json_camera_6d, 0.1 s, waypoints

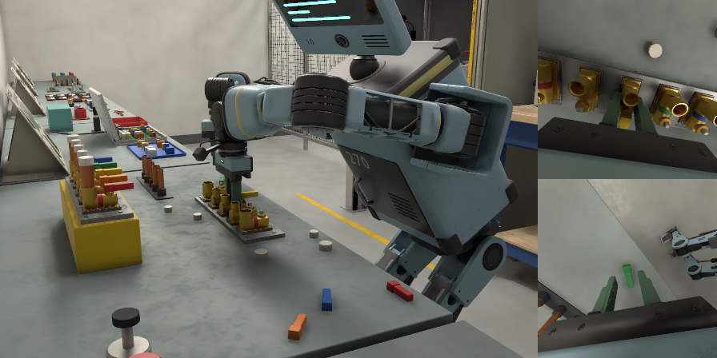R -135 -53 1604, 2 97 25, 100 -1 -4, 36. L -82 60 1280, 1 97 25, -41 -22 89, 23. Base. Camera 408, -1 -97 -25
{"right": {"position": [-0.135, -0.053, 1.604], "rotation": [0.037, -0.248, 0.968, 0.999, -0.009, -0.041], "gripper": 0.036}, "left": {"position": [-0.082, 0.060, 1.280], "rotation": [-0.913, 0.115, -0.391, -0.408, -0.225, 0.885], "gripper": 0.023}, "base": [0.000, 0.000, 0.000]}

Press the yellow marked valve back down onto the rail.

{"right": {"position": [-0.135, -0.052, 1.603], "rotation": [0.045, -0.248, 0.968, 0.999, -0.007, -0.048], "gripper": 0.036}, "left": {"position": [-0.082, 0.062, 1.281], "rotation": [-0.915, 0.114, -0.388, -0.404, -0.225, 0.887], "gripper": 0.000}, "base": [0.000, 0.000, 0.001]}
